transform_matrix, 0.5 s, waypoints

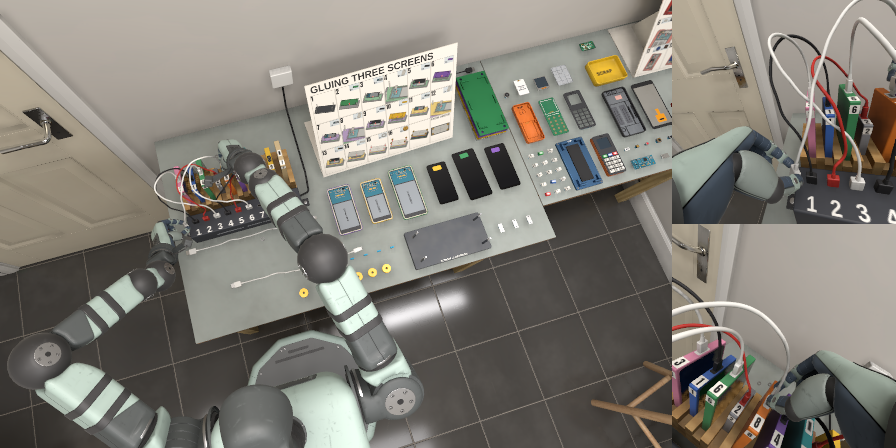R 688 23 189, 2 36 -93, 100 -1 2, 0, tips 13 31 105, 13 50 106, 6 38 53, -8 37 47. L 580 169 119, 34 -51 -79, -82 -57 1, 5, tips 12 -27 104, 13 -50 106, 6 -38 53, -8 -36 47. Base. Camera 184 -106 1253, 25 -10 -96, -28 -96 2
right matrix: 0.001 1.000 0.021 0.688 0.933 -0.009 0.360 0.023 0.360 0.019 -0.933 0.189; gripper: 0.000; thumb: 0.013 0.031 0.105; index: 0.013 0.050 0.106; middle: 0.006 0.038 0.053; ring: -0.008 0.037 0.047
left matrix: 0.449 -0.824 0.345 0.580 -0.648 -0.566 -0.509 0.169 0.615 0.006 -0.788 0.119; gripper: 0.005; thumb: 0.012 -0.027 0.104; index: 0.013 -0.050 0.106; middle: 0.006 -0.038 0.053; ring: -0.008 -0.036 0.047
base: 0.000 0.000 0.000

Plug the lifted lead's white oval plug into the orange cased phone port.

right matrix: 0.001 1.000 0.021 0.689 0.933 -0.009 0.360 0.023 0.361 0.019 -0.933 0.188; thumb: 0.014 0.042 0.101; index: 0.016 0.038 0.102
left matrix: 0.349 -0.898 0.268 0.609 -0.705 -0.439 -0.557 0.193 0.618 0.006 -0.786 0.108; gripper: 0.000; thumb: 0.014 -0.036 0.101; index: 0.015 -0.041 0.102; middle: 0.006 -0.037 0.053; ring: -0.008 -0.035 0.047
